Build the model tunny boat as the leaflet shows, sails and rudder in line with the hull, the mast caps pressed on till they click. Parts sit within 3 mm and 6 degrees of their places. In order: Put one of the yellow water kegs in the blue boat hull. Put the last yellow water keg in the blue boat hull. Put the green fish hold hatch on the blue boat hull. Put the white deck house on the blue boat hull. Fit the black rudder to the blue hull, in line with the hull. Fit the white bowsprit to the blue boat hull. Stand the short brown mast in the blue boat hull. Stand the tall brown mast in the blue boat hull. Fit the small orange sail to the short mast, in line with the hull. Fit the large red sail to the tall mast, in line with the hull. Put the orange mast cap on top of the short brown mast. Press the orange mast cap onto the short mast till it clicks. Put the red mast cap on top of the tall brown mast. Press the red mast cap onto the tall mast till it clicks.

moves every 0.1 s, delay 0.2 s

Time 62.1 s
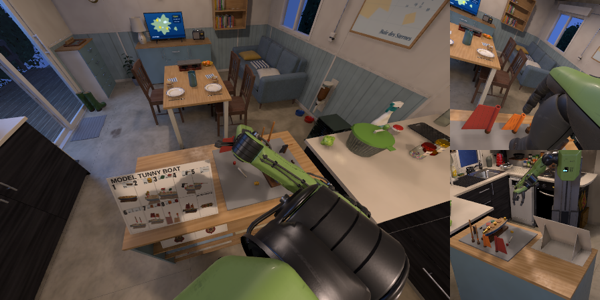C549 R514613360490593535523468592026t515518624i515575626m506544574r490540566e572613301 E463549

R499500500500500500500 B500500456
B500500463
R499499500 B500500471
B500500479
R499500500 B500500487
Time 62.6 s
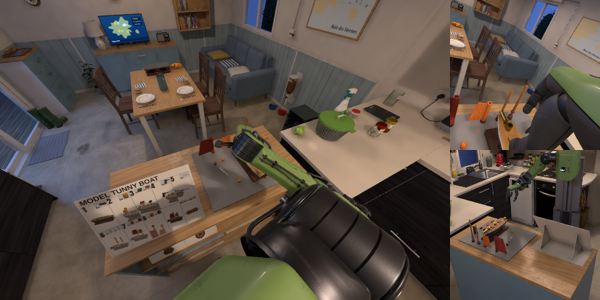C549 R514613360490593534523468592026t515518624i515575626m506544574r490540566e572613301 E463549

R498500500
hold
hold
R500500500
hold
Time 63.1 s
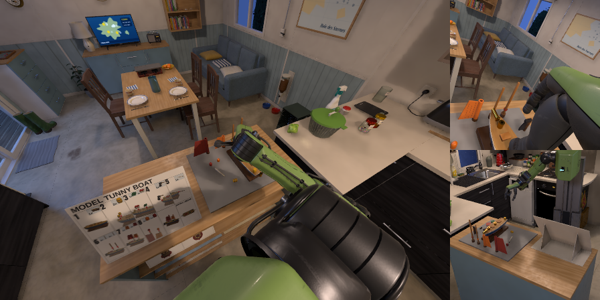C549 R513613360490593534523469592026t515518624i515575626m506544574r490540566e573613300 E463549

hold
R500502500
R499510503498498498500
R498521507496495495500
R497535510494492493500
R496546511493490491500
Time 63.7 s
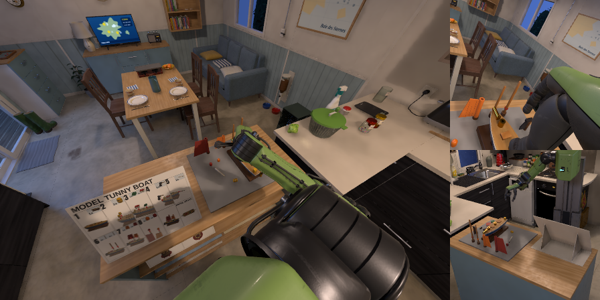C549 R513615361491594533521470593026t515518624i515575626m506544574r490540566e573613300 E463549

R498553509492489491500
R500554505493489491500
R502555501493488491500
R503556497493488492500
R503556495493489493500
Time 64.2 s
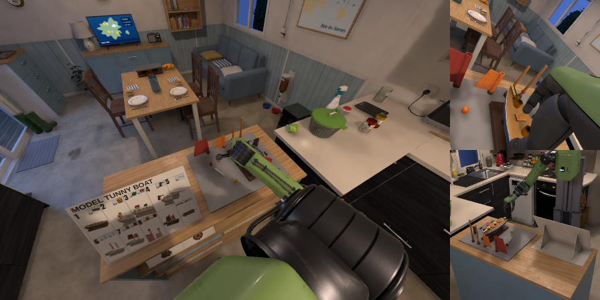C549 R513640364502598520499480598026t515518624i515575626m506544574r490540566e570620292 E463549

R503554493493489493500
R503552490494489493500
R504548488495490494500
R504538489496492496500
R503527491497495497500
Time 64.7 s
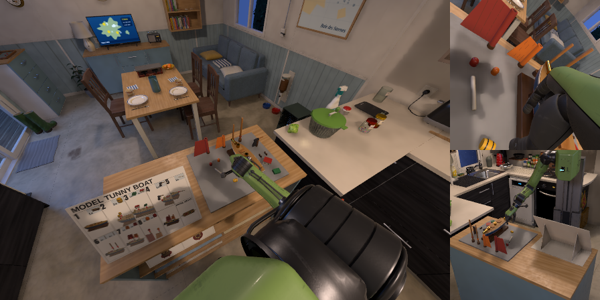C549 R515668361513599509478494597026t515518624i515575626m506544574r490540566e566625282 E463549

R501514495499497499500
hold
R500500500500500500500
R500500500
R499501500
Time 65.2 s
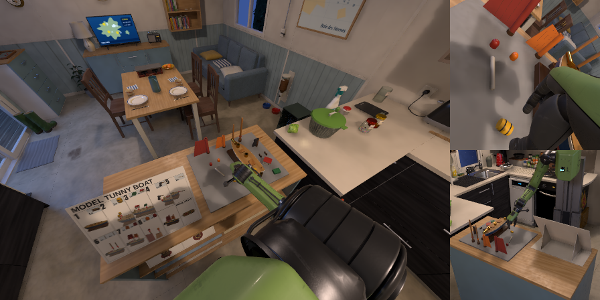C549 R516678358515599507471498596026t515518624i515575626m506544574r490540566e565627277 E463549

R498506501500499500500
R496513502500498500500
R496518503499498501500
R497519503499498501500
R499517501
R501513500
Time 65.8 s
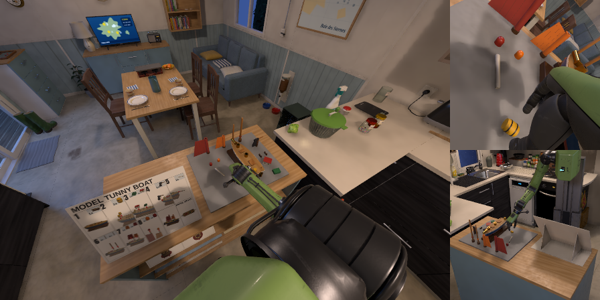C549 R515683359515599506469499595026t515518624i515575626m506544574r490540566e562628277 E463549

R501507499500499500500
hold
hold
R500500500t500505500i500495500
Rt500506500i500494500
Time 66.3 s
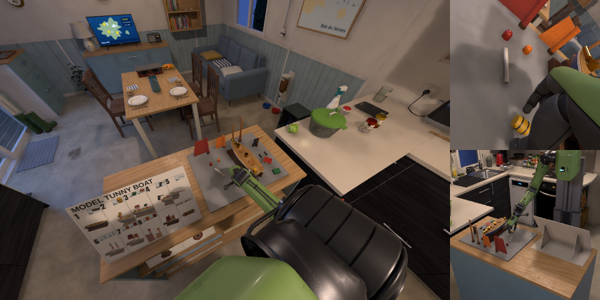C549 R515688359514599506467499594026t515518624i515575626m506544574r490540566e560629277 E463549

Ri500494500
R500500500t500505500i500493500
Rt500504500i500493500
Rt500504500i501493500
Rt500504500i501493500
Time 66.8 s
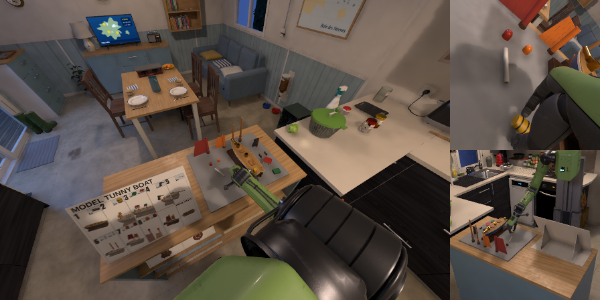C549 R515688359514599506467499594015t515525624i515567626m506544574r490540566e560629277 E463549

Rt500505500i501493500
Rt500501500i500497499
Rt500504499i500494498m500500499
Rt500509497i501490496m500500497r500500497
Rt501510497i502492497
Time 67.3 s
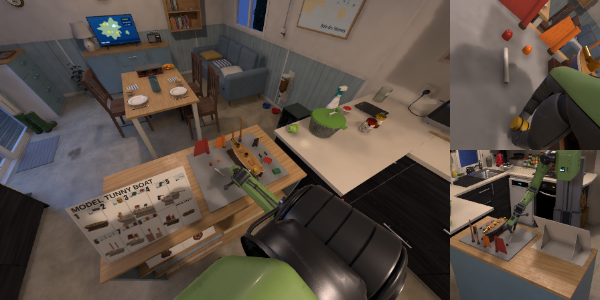C549 R515688359514599506467499594010t515528625i516560626m506544574r490540566e560629277 E463549

Rt501511497i502491497m500500497r500500497
Ri501491498m500500497r500500497
Rt501510498m500500497
Rm500500497r500500497
hold
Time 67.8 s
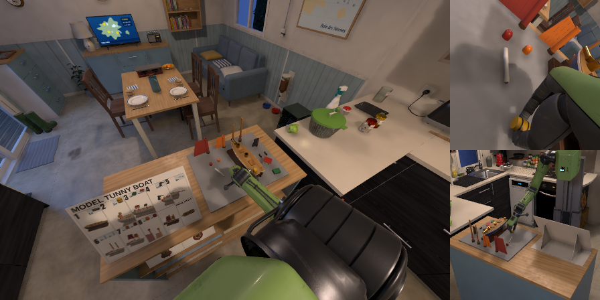C549 R515688359514599506467499594008t515529624i516559626m506544569r490540561e560629277 E463549

R500499500m500500497r500501497
R501492501501502502500
R502485503503504504500
R503483505505505508500m500500497r500501499
R504484506506506511500
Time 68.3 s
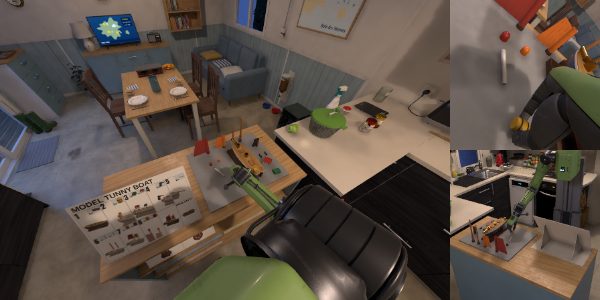C549 R515686359513599507469498595008t515529624i516559626m506544566r490541558e561629277 E463549

R503484506507506514500
R502484505507506516500m500501499r500501499
R502484505506505517500
R503483506506504518500
R504485506505503518500
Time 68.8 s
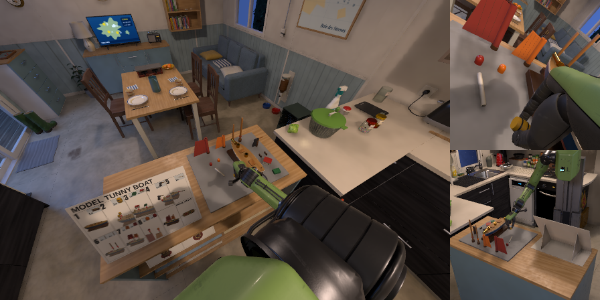C549 R516678362492598518481481596009t515529624i516559626m506545563r490542556e571625276 E463549

R505487507504502518500
R507490507502501518500
R509491508501500519500
R513491508500499519500
R516490509499498518500
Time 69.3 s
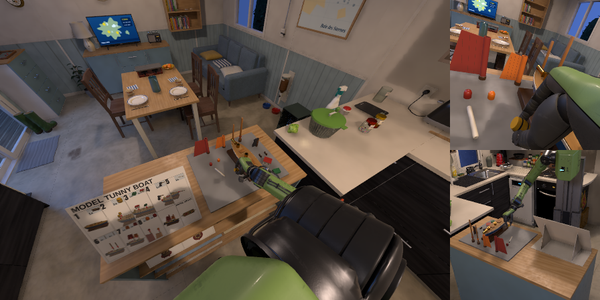C549 R518671366462589525493471595009t515529624i516559626m507545563r490543556e583616278 E463549

R519490509498498518500
R521491509496498518500
R522492507495498518500
R521492505494497517500
R522492504494498517500
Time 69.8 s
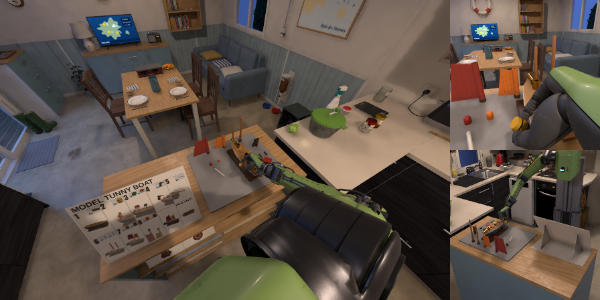C549 R527666370434573520500473596009t515529624i516559626m507545563r490543556e592605283 E463549

R524492504493498517500
R525494502493499517500
R526495501493500517500
R527497499493501517500
R527499496493501517500
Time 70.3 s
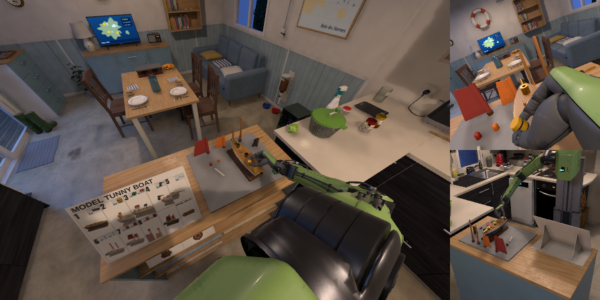C549 R538661371415551510503485599009t515529624i516559626m507545563r490543556e595600287 E463549

R526501494493502516500
R523502494494502515500
R518504495496503511500
R513506495497503508500
R506509497498503505500
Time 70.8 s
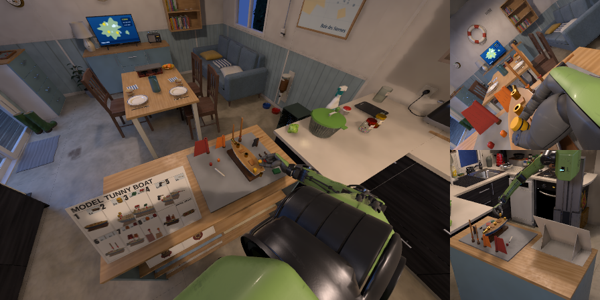C549 R551661369404526508508499600009t515529624i516559626m507545563r490543556e592603288 E463549

R502510498499504502500
R500507499
R500503499500501500500
hold
hold
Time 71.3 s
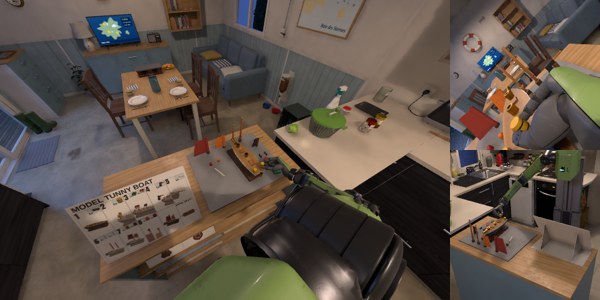C549 R554664368403520512513502599009t515529624i516559626m507545563r490543556e588608287 E463549

hold
R500501500498501500500
R500503499497502501500
R500504499
R500504499
R500504500500501500500
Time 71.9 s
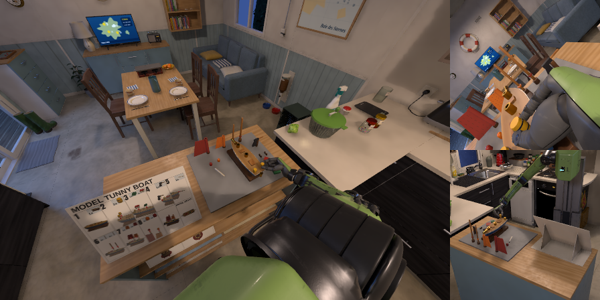C549 R554665368403520513514504599009t515529624i516559626m507545563r490543556e588608286 E463549

R500505500500502500500
R500505500
R499504499500501500500
R499503500500501500500
R500504500500501500500
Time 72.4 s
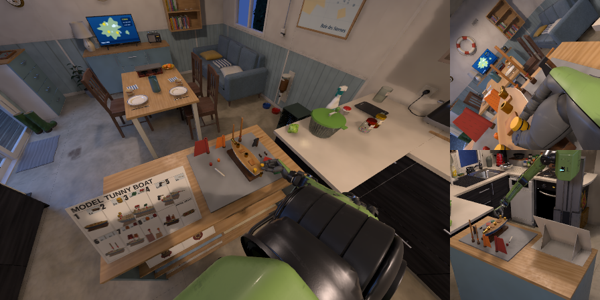C549 R554668368403520516517504598009t515529624i516559626m507545563r490543556e587610286 E463549

R500504500500502500500
R500504500
hold
R500501500
hold
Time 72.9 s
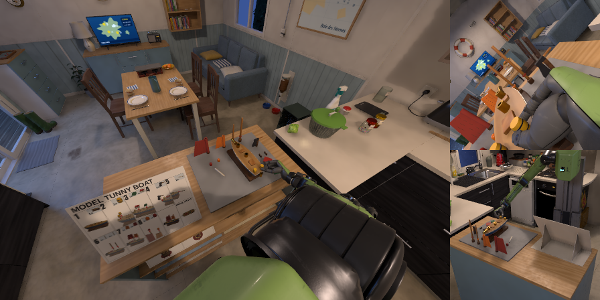C549 R554670368404519518519504598009t515529625i516559626m507545563r490543556e585611286 E463549

hold
Rt501507498i501493497
Rt500502499i500498499
Rt500499500i500501500
Rt500498500i500502500
Rt500497500i500503500
Rt500496500i499504500
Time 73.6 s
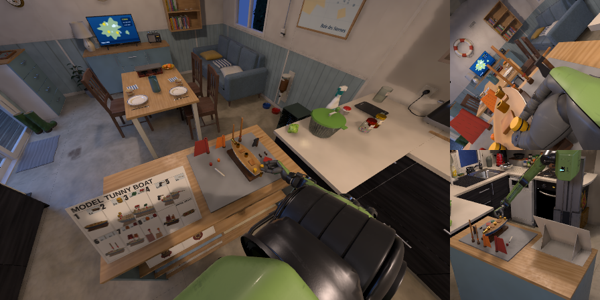C549 R554670368404520518519504598010t515527624i516560626m507545563r490543556e585611286 E463549

Rt500490500i499514500m500499505r500499504
Rt500491500i500514500m500499504r500499505
Rt500495500m500499507r500499505
Rm500500506r500499505
Rm500500506r500499505
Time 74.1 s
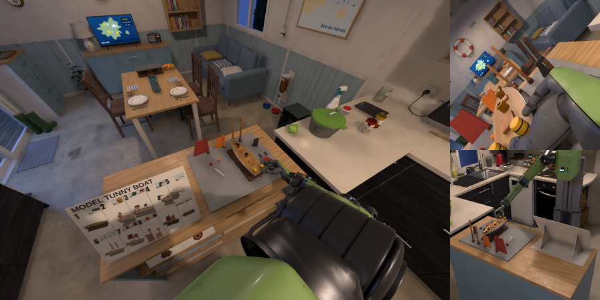C549 R554670368404520518519504598025t515518625i515572626m507544566r490542559e585611286 E463549

Rm500500504
R501500500
R508499498
R516498496
R520497495500499500500
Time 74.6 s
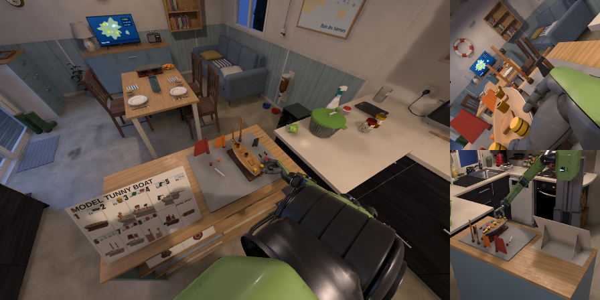C549 R554670368404520518519504598028t515517625i515576626m507544574r490540566e585611286 E463549

R518496496
R511497498
hold
hold
hold
